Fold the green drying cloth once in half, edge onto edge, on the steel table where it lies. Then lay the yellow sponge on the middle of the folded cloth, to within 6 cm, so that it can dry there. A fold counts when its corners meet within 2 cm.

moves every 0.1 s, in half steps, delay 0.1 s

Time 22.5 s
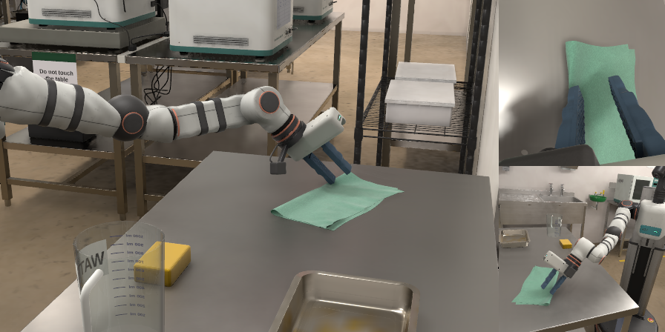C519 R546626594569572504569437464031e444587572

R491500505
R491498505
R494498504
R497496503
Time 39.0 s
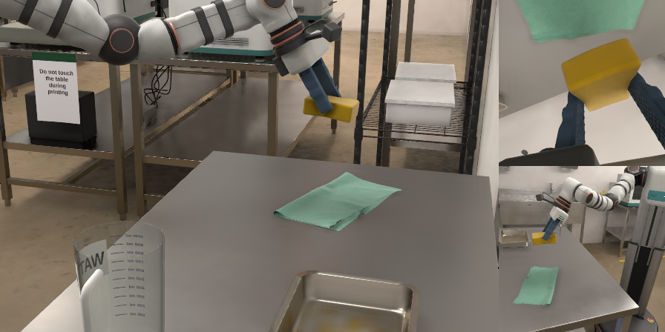C519 R539579561550586488534493594049e445548557

R532478527486482492500
R508492510
hold
hold
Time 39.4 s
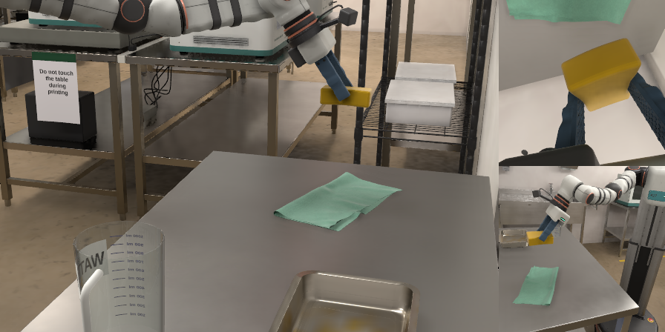C519 R545576566554583487523501597049e449536563

hold
hold
R496498500
R494496499
hold
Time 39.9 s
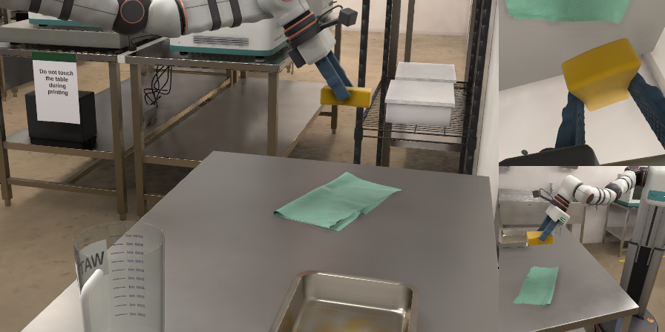C519 R545576566555583487523500597049e449536563

hold
hold
R496500500
R496506500e499510497
R496516500e501520498
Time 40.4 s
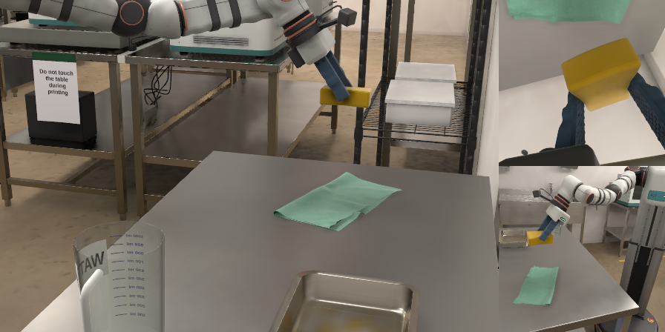C519 R545576566555583487523500597049e449537563

R497528501e501530498
R497538501e501540498
R497548501e499548497
R497556501e499550497
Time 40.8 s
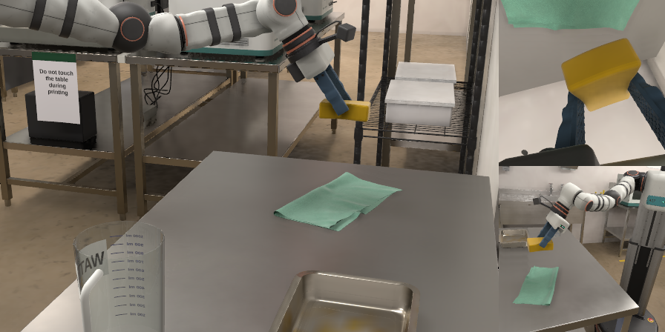C519 R545584566555583487523500597049e449544563

R496554500e499546497
R496544500e501544498
R497540501e501544498
R497540501e501542498
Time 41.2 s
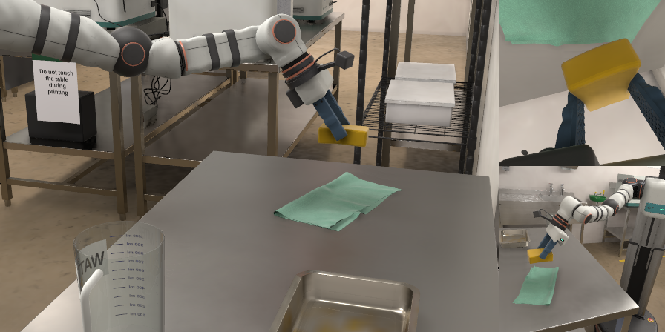C519 R545596566555583487523500597049e448555563

R497540501e501544498
R497540501e501544498
R497542501e501544498
R497542501e501544498
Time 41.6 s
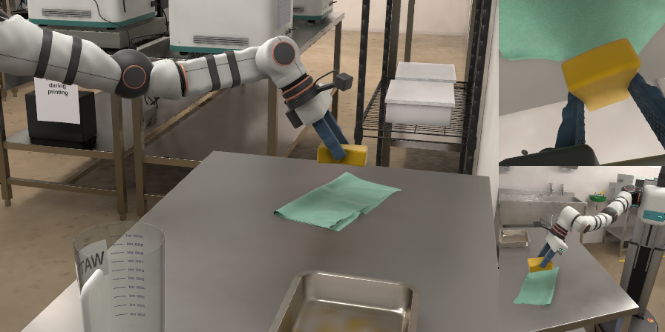C519 R545605566555583487523500597049e448564563

R496542500e501544498
R496534500e501542498
R497522501e501534498
R497508501e499514497
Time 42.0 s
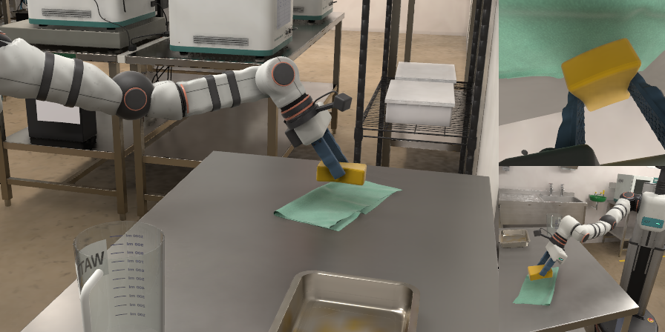C519 R545614566555583487523500597049e448574563

hold
hold
hold
hold
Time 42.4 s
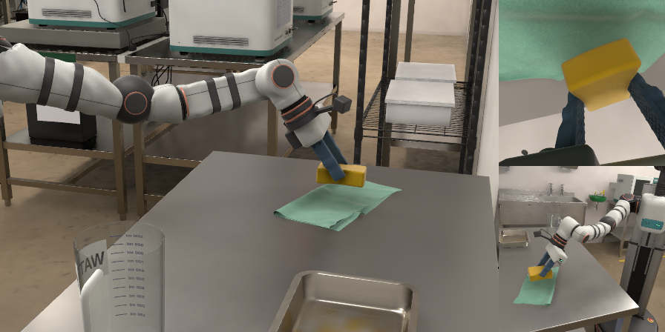C519 R545614566555583487523500597049e449576563

R497522501500498500500
R497544501
R498546499
R499534502
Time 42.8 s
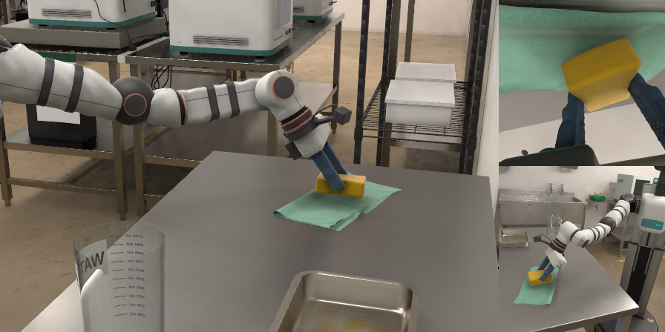C519 R545621566555583487522500597049e448577562

R497518501
hold
hold
hold
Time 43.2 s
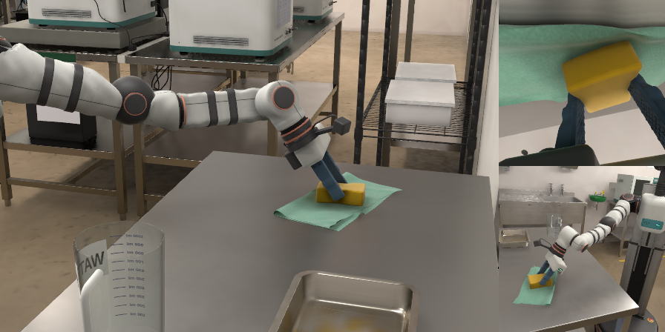C519 R545624566555583487522500597049e448576563

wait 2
R495500496500500500512
R495500491500500500529
R496500489
R495494491
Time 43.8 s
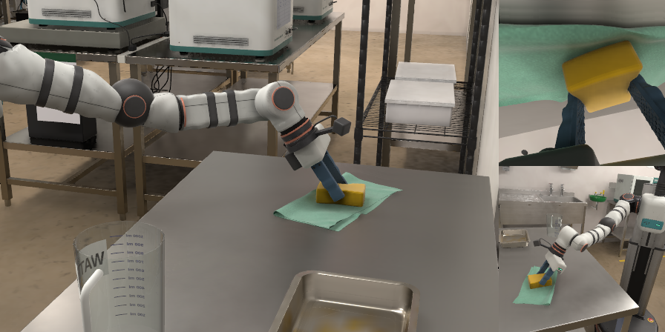C519 R545624565555583488522500597051e448578562

R495466496501500503500
R493440497502500505500
R479422497502500510500
R467420496502500510500
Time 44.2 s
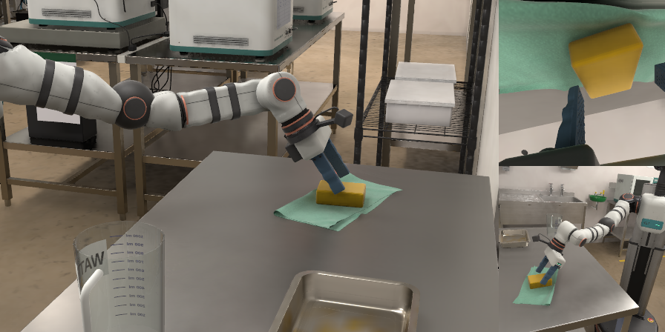C519 R544618563553584488522499598078e448578561

R454432495500502509500
R449450492500502509500
R465472495
R486492498
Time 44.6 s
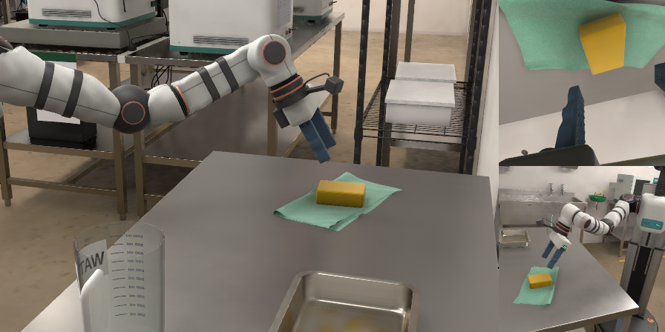C519 R536604562548587490522499597078e448580559

hold
R497500501
hold
hold
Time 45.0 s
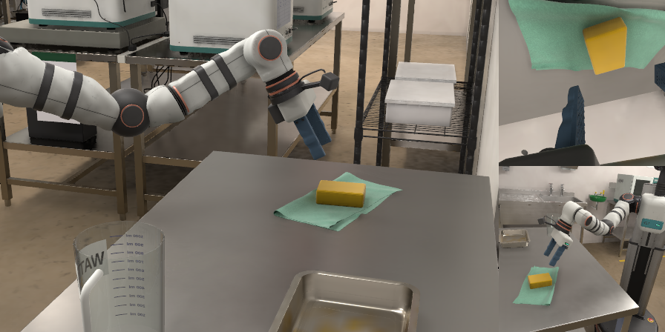C519 R535603562547588489523500597078e448581559

hold
R498498499
hold
hold
hold
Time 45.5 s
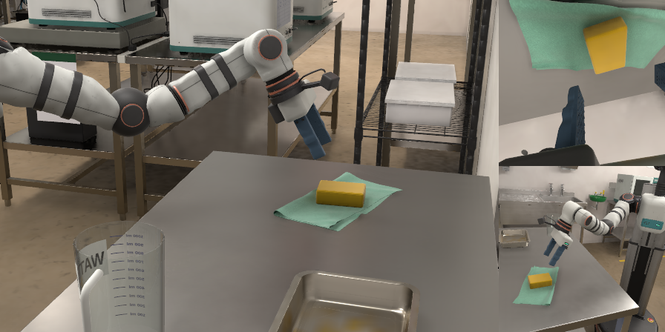C519 R535603562547588489523500597078e448581559

hold
R497498501
hold
hold
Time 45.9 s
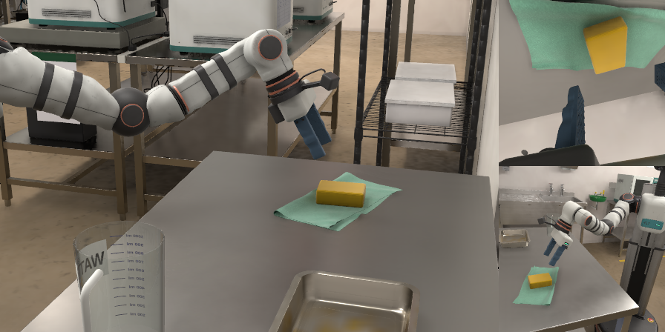C519 R535603562547588489523500597078e448581559

hold
hold
hold
hold
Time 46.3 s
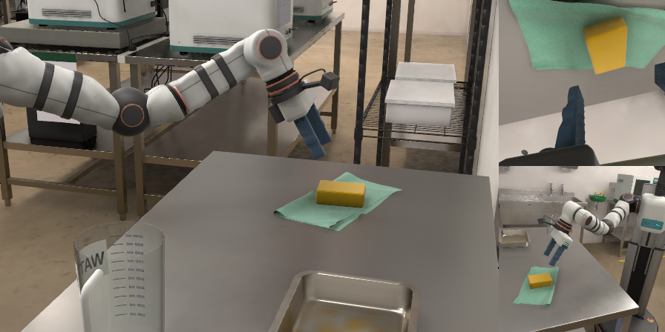C519 R535603562547588489523500597078e448581559

done
